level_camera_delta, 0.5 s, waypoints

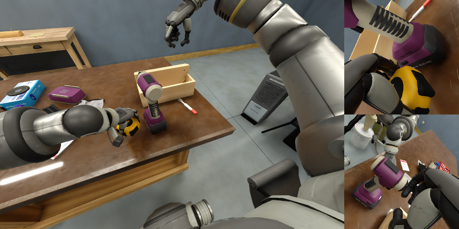R 19 133 429, 0 100 0, -87 0 -49, 11, tips 14 22 90, 15 57 91, 5 36 62, -9 34 55, -18 33 50. L -171 370 279, -16 97 18, -49 9 -87, 74, tips 14 6 104, 18 -80 106, 3 -80 105, -11 -78 102, -23 -78 91. Camera 1328, 0 74 67, 100 0 0

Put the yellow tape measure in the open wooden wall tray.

R500500500500500500500t500500499i500500500m500500499r500500499l500500499 L490467513500500500485t497474502i500511501m500513499r500506500l500500500
